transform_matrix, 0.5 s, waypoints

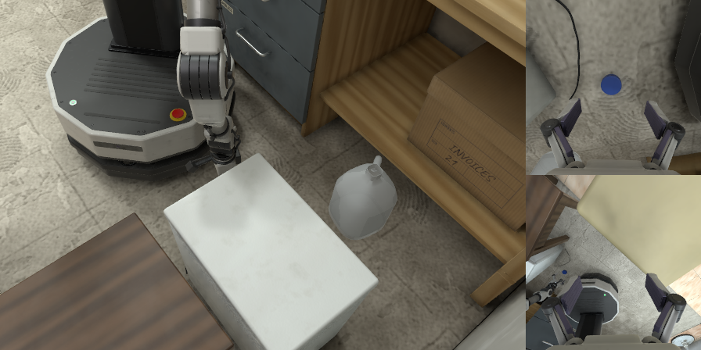R 680 -248 731, 0 0 -100, 0 -100 0, 96. L 273 299 96, 0 0 -100, -90 -44 0, 96. Camera 1028 467 1290, -55 -4 -83, -12 99 3
right matrix: 1.000 0.000 -0.002 0.680 0.000 -1.000 -0.001 -0.248 -0.002 0.001 -1.000 0.731; gripper: 0.096
left matrix: 0.441 -0.898 -0.001 0.273 -0.898 -0.441 0.002 0.299 -0.002 0.000 -1.000 0.096; gripper: 0.096

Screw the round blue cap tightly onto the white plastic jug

right matrix: 1.000 0.000 -0.001 0.680 0.000 -1.000 -0.001 -0.248 -0.001 0.001 -1.000 0.731
left matrix: 0.438 -0.899 -0.002 0.276 -0.899 -0.438 0.001 0.305 -0.002 0.001 -1.000 0.016; gripper: 0.070
